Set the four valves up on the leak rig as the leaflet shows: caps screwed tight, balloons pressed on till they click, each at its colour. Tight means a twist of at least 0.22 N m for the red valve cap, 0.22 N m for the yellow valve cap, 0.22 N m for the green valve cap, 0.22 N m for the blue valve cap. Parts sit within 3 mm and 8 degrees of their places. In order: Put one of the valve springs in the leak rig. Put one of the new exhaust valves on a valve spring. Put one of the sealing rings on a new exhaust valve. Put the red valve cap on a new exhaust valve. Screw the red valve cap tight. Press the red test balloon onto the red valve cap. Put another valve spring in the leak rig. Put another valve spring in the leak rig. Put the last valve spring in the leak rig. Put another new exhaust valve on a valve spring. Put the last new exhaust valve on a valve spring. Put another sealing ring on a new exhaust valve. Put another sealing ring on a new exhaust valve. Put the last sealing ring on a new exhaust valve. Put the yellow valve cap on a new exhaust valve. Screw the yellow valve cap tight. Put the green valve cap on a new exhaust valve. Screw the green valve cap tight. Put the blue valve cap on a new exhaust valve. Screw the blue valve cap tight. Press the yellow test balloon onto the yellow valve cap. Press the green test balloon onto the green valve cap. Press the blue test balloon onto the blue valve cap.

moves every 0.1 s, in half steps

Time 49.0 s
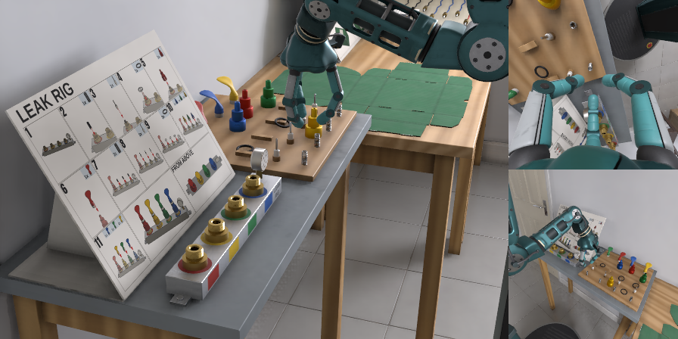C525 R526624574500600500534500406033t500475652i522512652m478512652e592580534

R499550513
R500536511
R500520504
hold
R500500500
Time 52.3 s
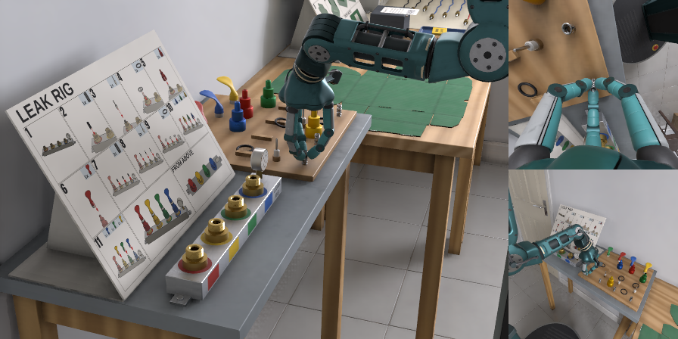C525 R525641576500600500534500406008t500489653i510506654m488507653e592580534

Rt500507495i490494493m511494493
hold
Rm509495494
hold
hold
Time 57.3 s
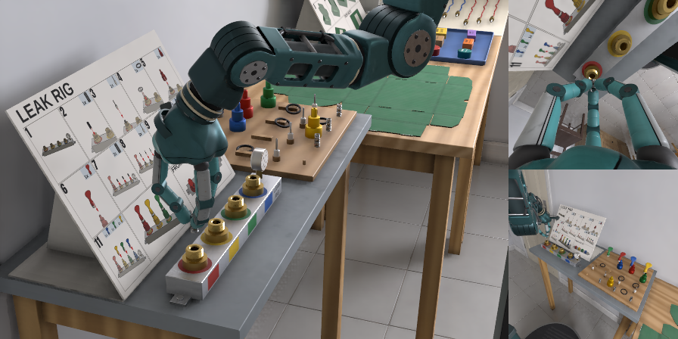C525 R480625484500600500599500490006t500489652i509505652m489506652e552573518

Rm509493494
Rm509493494
Rt499507496m509493494
Rm508493495
R500506500m508493495
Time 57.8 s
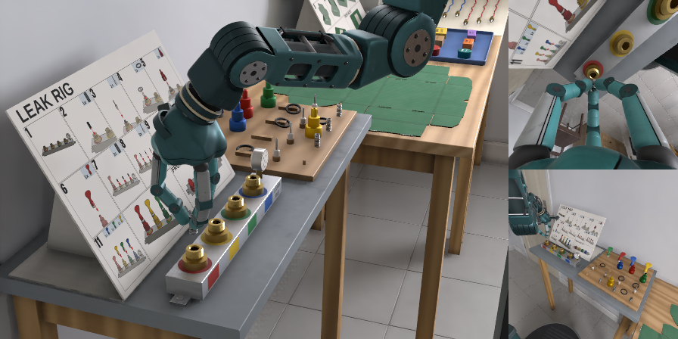C525 R479625484500600500600500491006t500489652i510506652m490506652e552573518

R500512500t499507497m508493495
R500518500t499507497m508493495
R500520500t499507497m508493495
R500520500m508493495
R500518500m508493495
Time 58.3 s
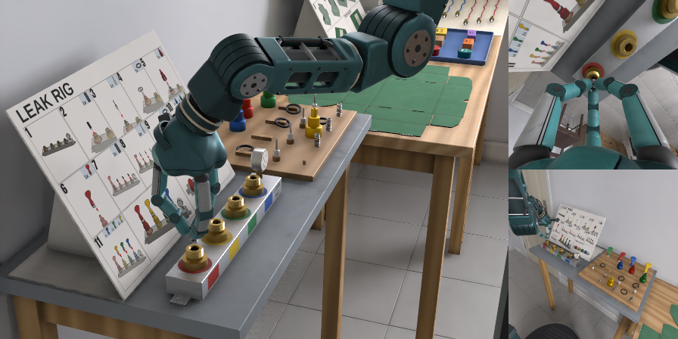C525 R479629484500600500600500491006t500489652i510505652m490506652e552573518

R500514500m508493495
R500512500m508493495
R500512500m508493495
R500512500m508493495
R500510500m508493495
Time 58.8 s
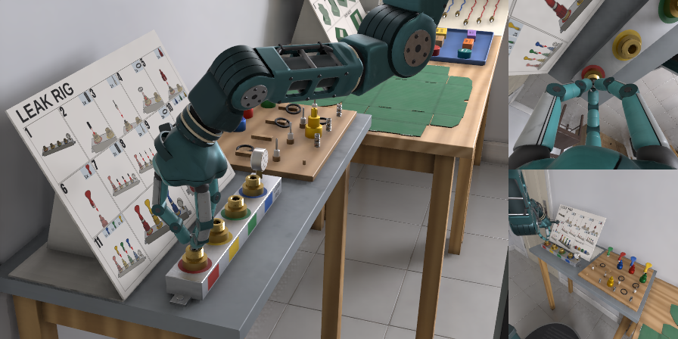C525 R479632484500600500600500491006t500489652i510505652m490506652e552573518

R500506500i492496496m508493495
Rm508493495
Rm508493495
Rm508493495
Rm508493495
Rt500505497i494497497m506494496
Rt500502499i498499499m502498499
Rt500499500i501500500m499500500
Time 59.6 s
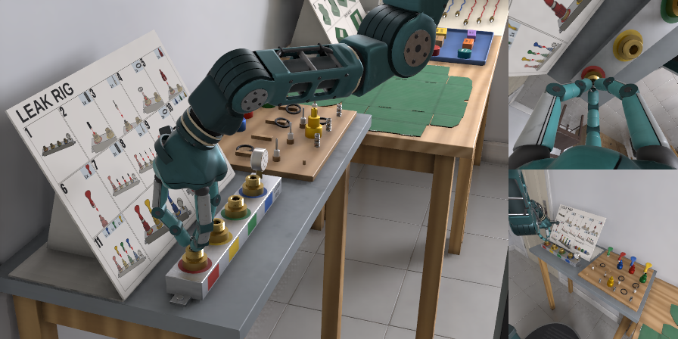C525 R479633484500600500600500491006t500489652i510506652m489506652e552573518

Rt500499500i501501500m499501500
Rt500498500i502501500m499501500
Rt500498500i502501500m498501500
Rt500494500i505503500m495503500
Rt500493500i507504500m494503500
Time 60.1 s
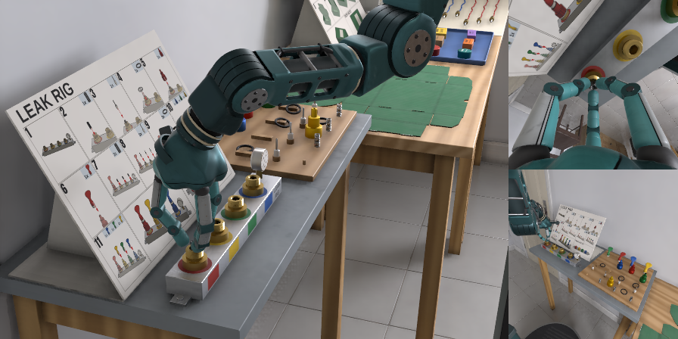C525 R479633484500600500600500491012t500486652i512507653m487508652e552573518

Rt500494500
hold
hold
hold
hold
R500492500
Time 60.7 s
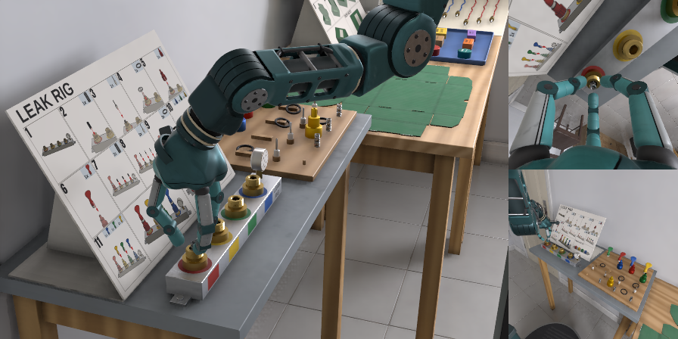C525 R479633484500600500600500491026t500479652i518511653m482511652e552573518

R500480500
R500468500
R502462501
R502466501
R500474500
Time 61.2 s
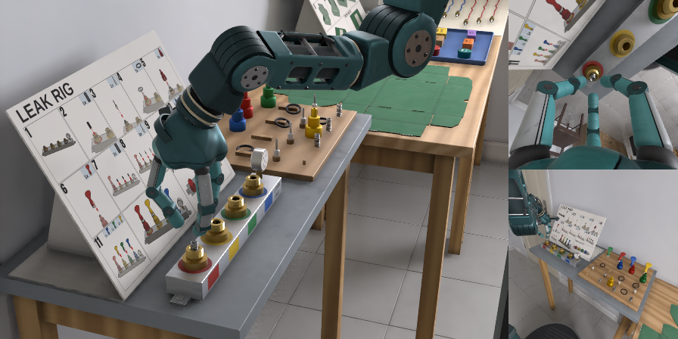C525 R480625484500600500600500491026t500479652i519511653m482511652e552573518

hold
hold
R500500500
hold
R501498503
R506490517500504500500
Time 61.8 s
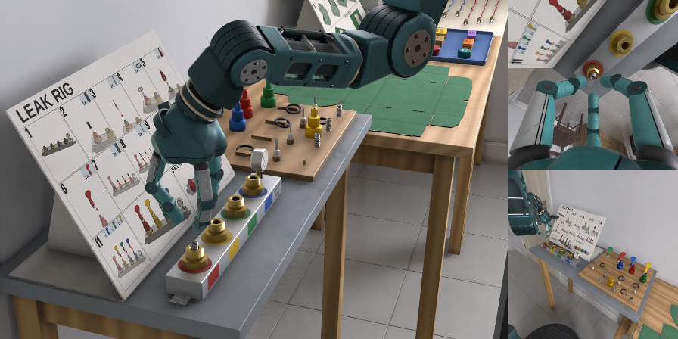C525 R480624484500600500600500491026t500479652i519511653m482511652e552573518

R514480536500512500500
R521472556500520500500
R526470573500524500500
R531478588501526498500
R533490595501528498500
